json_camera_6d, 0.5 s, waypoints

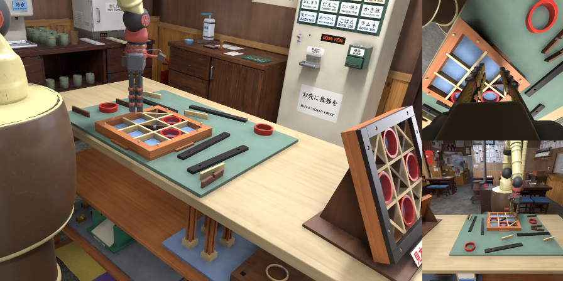R -255 -126 1212, -8 91 41, -7 -42 91, 38. Base. Camera 507, 8 -90 -42
{"arm": {"position": [-0.255, -0.126, 1.212], "rotation": [-0.994, -0.042, -0.102, -0.075, -0.415, 0.907], "gripper": 0.038}, "base": [0.000, 0.000, 0.000]}

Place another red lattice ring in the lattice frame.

{"arm": {"position": [-0.377, -0.172, 1.314], "rotation": [-0.993, -0.051, -0.105, -0.074, -0.422, 0.903], "gripper": 0.082}, "base": [0.000, 0.000, 0.000]}
